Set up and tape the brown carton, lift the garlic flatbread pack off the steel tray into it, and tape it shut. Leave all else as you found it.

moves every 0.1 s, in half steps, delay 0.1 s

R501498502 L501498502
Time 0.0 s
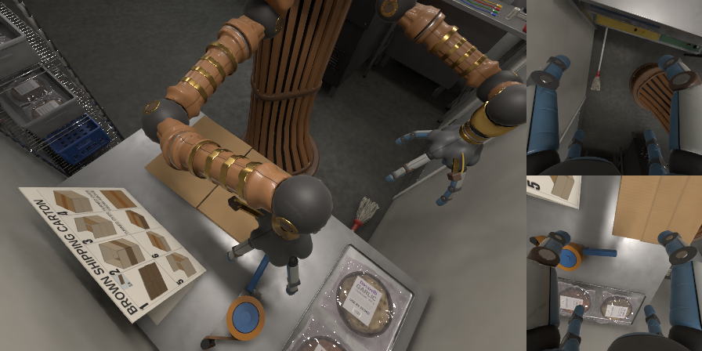C563 R521647277500600500595500532195t500390679i609500679m500609679r391500679e452619343 L638652335500600500405500468196t500610679i610500679m500390679r390500679e707624401

R501494502 L501494502
R501484502e506486495 L501486502e498488499
R501470504e505472497 L501472504e498474499
R503458505e505460497 L501460504e498462499
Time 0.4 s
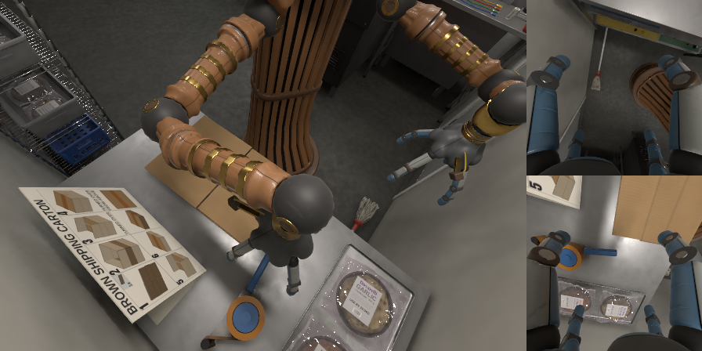C563 R521644277500600500595500532195t500390679i609500679m500609679r391500679e452615343 L638648335500600500405500468196t500610679i610500679m500390679r390500679e707621401

R503450505e507454496 L501452504e499456498
R501442502e508450494 L501444502e497452495
R501450502e508456494 L501450502e497456495
R501460502e507464496 L501460502e499464498
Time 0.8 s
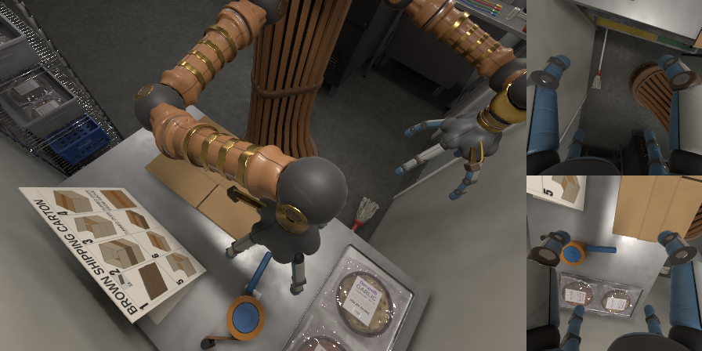C563 R521633277500600500595500532195t500390679i609500679m500609679r391500679e453605343 L638637335500600500405500468196t500610679i610500679m500390679r390500679e706610400

R501464502e505466497 L501466502e498466499
R501458502e506460495 L501460502e498462499
R501460504e505460497 L501460504e498462499
R501458504e505460497 L501458504e498462499
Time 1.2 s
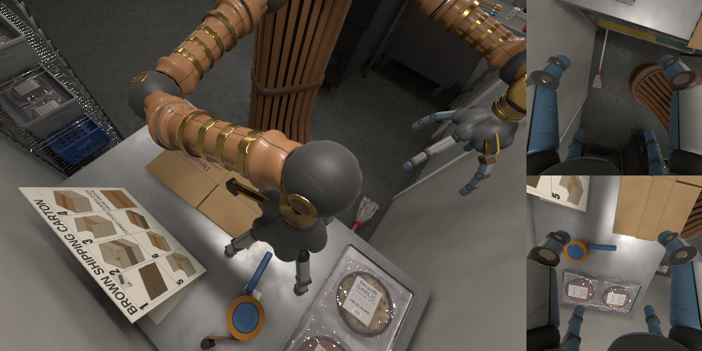C563 R521624277500600500595500532195t500390679i609500679m500609679r391500679e453597343 L638629335500600500405500468196t500610679i610500679m500390679r390500679e706602400

R501454502e507456496 L501454502e499458498
R501454502e507458496 L501456502e499458498
R503458505e507460496 L501460502e498462499
R503460505e505460497 L501462504e498462499
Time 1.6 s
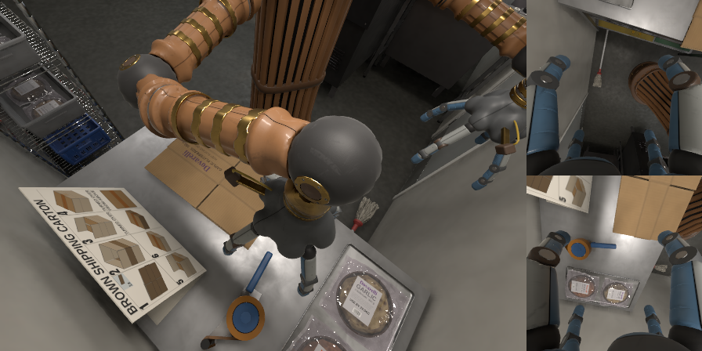C563 R521615277500600500595500532195t500390679i609500679m500609679r391500679e453587343 L638619335500600500405500468196t500610679i610500679m500390679r390500679e706592400

R501466502e505462497 L501468504e499464502
R501478502e505476497 L503478503e498474499
hold
L501498502
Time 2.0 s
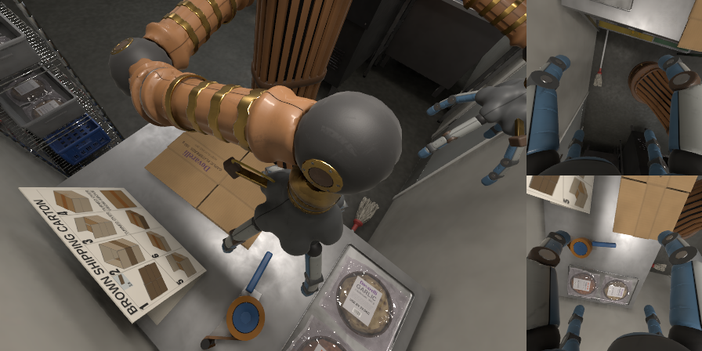C563 R521610277500600500595500532195t500390679i609500679m500609679r391500679e452582343 L638615335500600500405500468196t500610679i610500679m500390679r390500679e707587401

hold
hold
hold
B500500499
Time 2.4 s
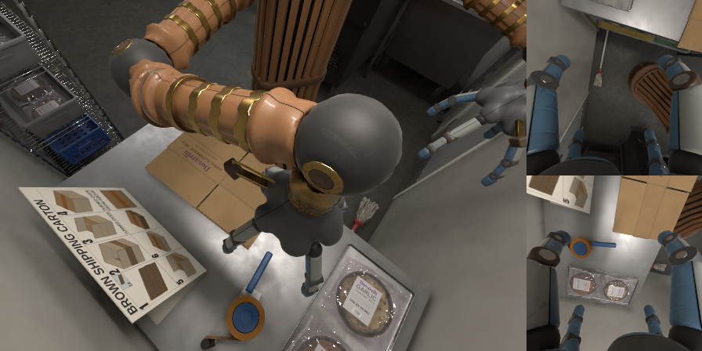C563 R521610277500600500595500532195t500390679i609500679m500609679r391500679e452582343 L638615335500600500405500468196t500610679i610500679m500390679r390500679e707587401

R501496504 B500501494
B501503485
B502505475
B502507465
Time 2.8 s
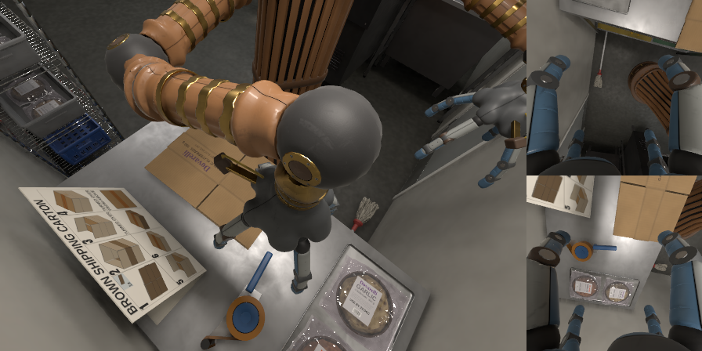C563 R514610279500600500596500528195t500390679i609500679m500609679r391500679e448582348 L633615332500600500404500472196t500610679i610500679m500390679r390500679e704587394

B503508456
B503510448
B504511441
B504512435
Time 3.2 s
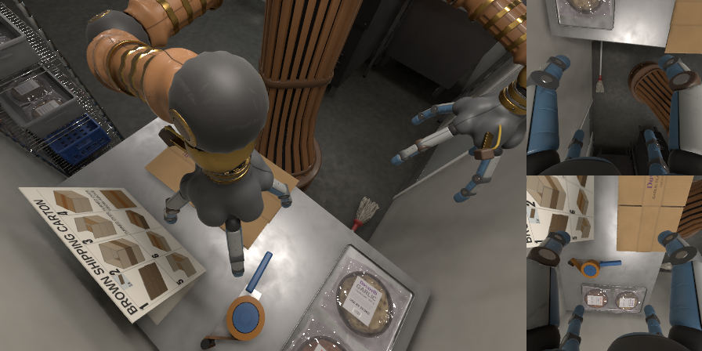C563 R487610289500600500599500512195t500390679i609500679m500609679r391500679e434582368 L613615323500600500401500488196t500610679i610500679m500390679r390500679e694587373

B505513430
B505514426
B505514423
B505514422
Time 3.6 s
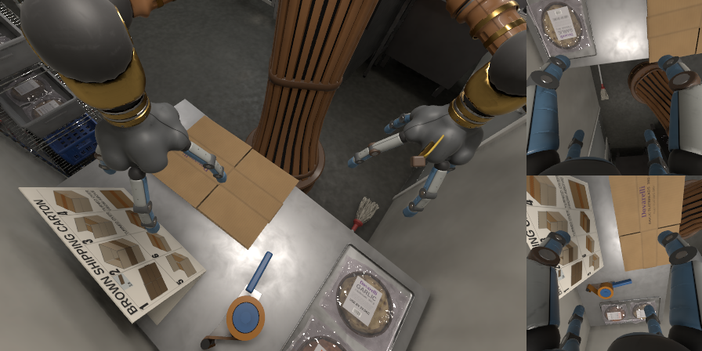C563 R453610310500600500599500490195t500390679i609500679m500609679r391500679e419582399 L584615314500600500401500511196t500610679i610500679m500390679r390500679e674587345

B505514422
B505514424
B505514427
B505513431
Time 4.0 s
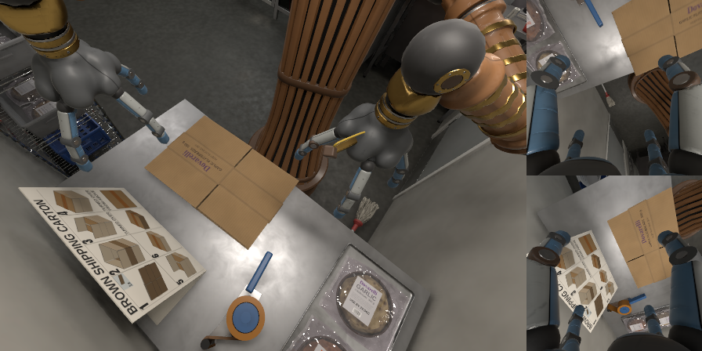C563 R424610340500600500594500466195t500390679i609500679m500609679r391500679e412582435 L552615314500600500406500534196t500610679i610500679m500390679r390500679e646587322

B504512437
B504511443
B503509450
B503507459
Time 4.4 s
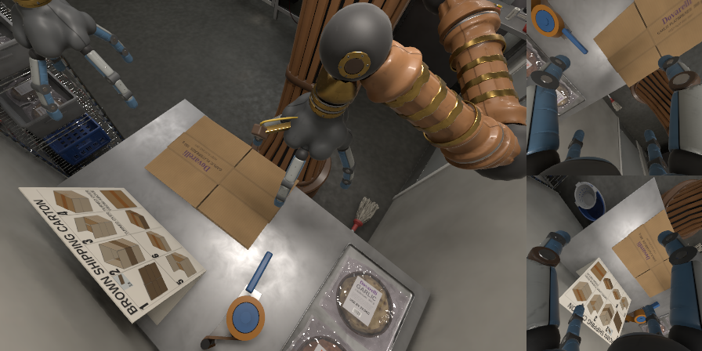C563 R407610367500600500587500450195t500390679i609500679m500609679r391500679e412582462 L528615318500600500413500550196t500610679i610500679m500390679r390500679e622587309

B502506469
B501504478
B501502487
hold
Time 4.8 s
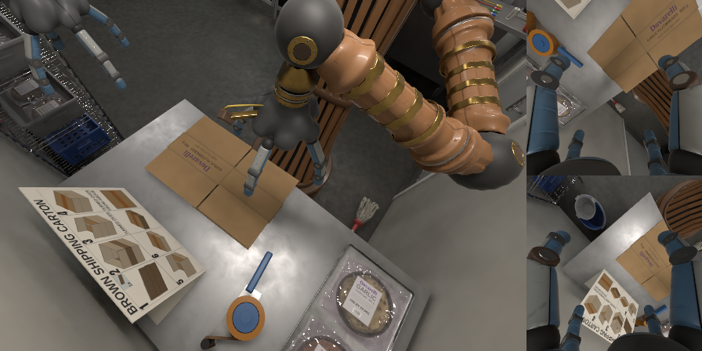C563 R401610378500600500583500444195t500390679i609500679m500609679r391500679e413582473 L518615321500600500417500556196t500610679i610500679m500390679r390500679e612587305

hold
hold
hold
R512526508495510494500t500502500i498500500m500498500r502500500e499504518 L512526495503530505500t500498500i498500500m500502500r502500500e537484495
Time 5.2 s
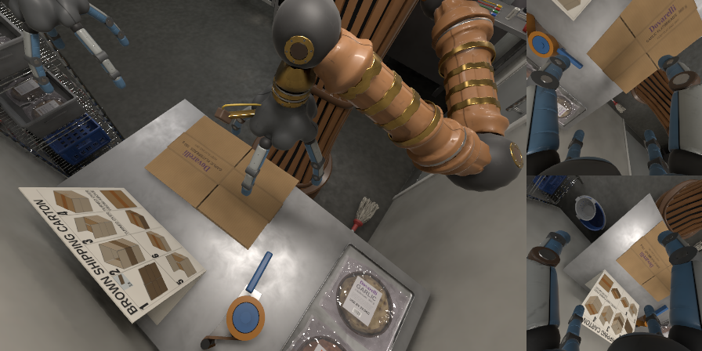C563 R401610378500600500583500444195t500390679i609500679m500609679r391500679e413582473 L518615321500600500417500556196t500610679i610500679m500390679r390500679e612587305

R521556513491520487500t500508500i492500500m500492500r508500500e498508547 L522554490503560509500t500492500i492500500m500508500r508500500e572466491
R528574517489526482500t500512500i488500500m500488500r512500500e500508563 L527564487505570512500t500488500i488500500m500512500r512500500e580452491
R531582520488530478500t500511500i489500500m500489500r511500500e502506570 L527566487505572512500t500489500i489500500m500511500r511500500e575466496
R530588524489530476500t500508500i489500500m500489500r511500500e507526567 L527566485504572514500t500492500i489500500m500511500r511500500e560512504
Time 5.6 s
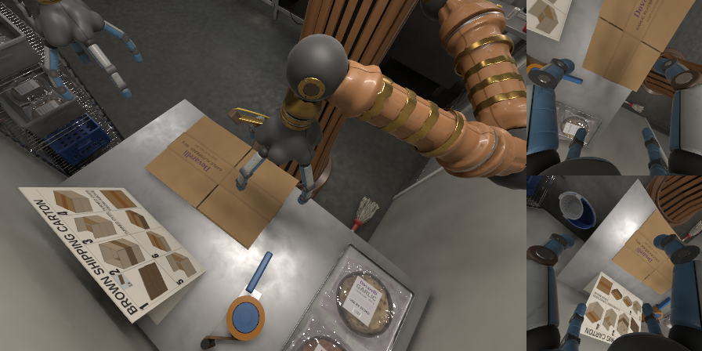C563 R407626381512599492570486430176t500402679i598500679m500598679r402500679e413583487 L522628318495600504456494589177t500598679i598500679m500402679r402500679e628578303

R529588521489530476500t500505500i489500500m500489500r511500500e515560555 L523566486502572515500t500495500i489500500m500511500r511500500e552546508
R528588519489530474500t500505500i489500500m500489500r511500500e521584546 L523568486501572517500t500495500i489500500m500511500r511500500e548558513
R530588520492530472500t500506500i489500500m500489500r511500500e528592540 L523568486499570516500t500494500i489500500m500511500r511500500e545558516
R532588518494530473500t500507500i489500500m500489500r511500500e533590537 L524568489497570518500t500493500i489500500m500511500r511500500e543554517
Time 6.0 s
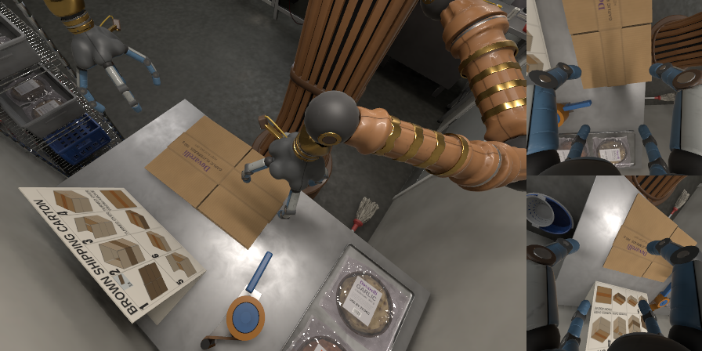C563 R413646385528594480547469418156t500409679i585500679m500585679r415500679e417599499 L527644315487599510511491599157t500591679i585500679m500415679r415500679e640590306

R532588518494528473500t500508500i489500500m500489500r511500500e536588532 L524566491494570519500t500492500i489500500m500511500r511500500e542550519
R532588518496528472500t500508500i489500500m500489500r511500500e541586529 L524566489494570519500t500492500i488500500m500512500r512500500e542550519
R532588518496526472500t500509500i489500500m500489500r511500500 L524566489494570521500t500491500i488500500m500512500r512500500e537548522
R530582520497524474500t500509500i488500500m500488500r512500500e553590518 L523566486491568522500t500491500i488500500m500512500r512500500e537544522
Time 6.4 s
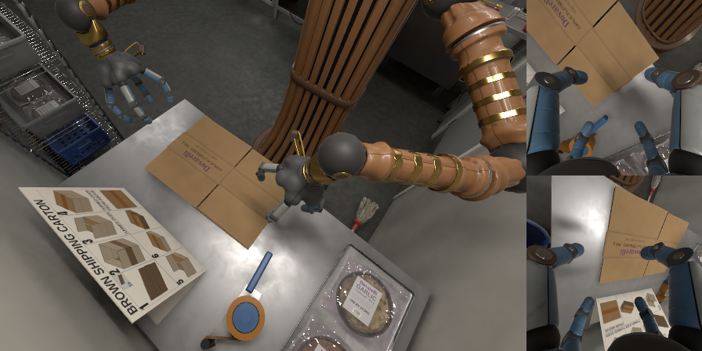C563 R421666388542585469520458411133t500419679i572500679m500572679r428500679e427619508 L531659313479597516563501578133t500581679i572500679m500428679r428500679e650600311

R526572518499520477500t500509500i488500500m500488500r512500500 L522566488489568522500t500491500i488500500m500512500r512500500e533542523
R521554513501514484500t500509500i488500500m500488500r512500500 L522566488489568522500t500491500i488500500m500512500r512500500e530542524
R512538508501508490500t500510500i488500500m500488500r512500500 L522564488487564523500t500490500i488500500m500512500r512500500
R507528504t500512500i487500500m500487500r513500500 L520558489488552519500t500488500i488500500m500512500r512500500e518550529
